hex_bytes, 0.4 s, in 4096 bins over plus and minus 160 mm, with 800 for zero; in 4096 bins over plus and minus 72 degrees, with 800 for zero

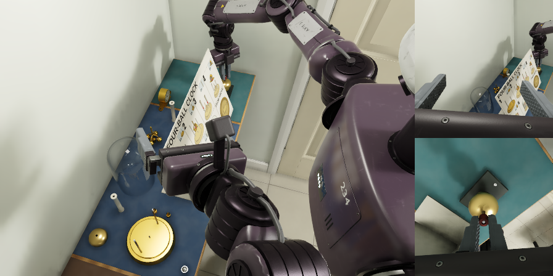R 67 918 932, 9 98 -15, 85 0 52, 13. L -47 425 303, -40 36 84, 91 27 31, 110. Base. Camera 1017, 0 82 57, 100 0 0

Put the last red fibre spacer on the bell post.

81B7FD8A4800800800F03800800800800800800000800800800
